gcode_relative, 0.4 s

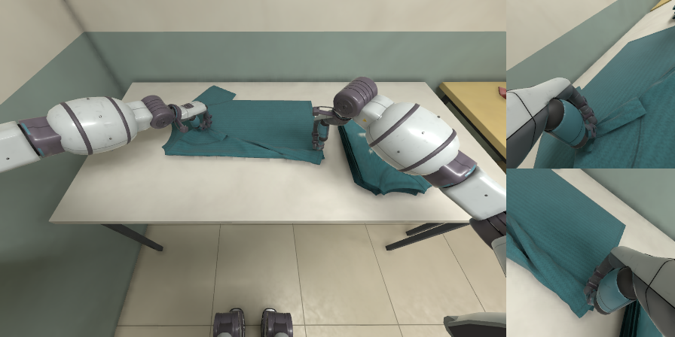R 670 -254 868, -32 0 -95, 95 0 -32, 0, tips 21 57 150, 30 68 154, 6 63 152. L 821 217 831, 21 -13 -97, -83 50 -25, 0, tips 23 -53 151, 30 -71 154, 6 -66 153. Base. Head 0 56. Camera 183 0 1438, 56 0 -83, 0 -100 0

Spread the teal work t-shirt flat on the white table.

T2 G91 G1 X11.8 Y-6.9 Z1.5 A-0.4 B-0.4 C0.0 S17.1
T2 M100 (thumb) -1.3 15.2 2.8
T2 M100 (index) 0.2 -7.9 1.9
T2 M100 (middle) 0.2 -6.0 0.8
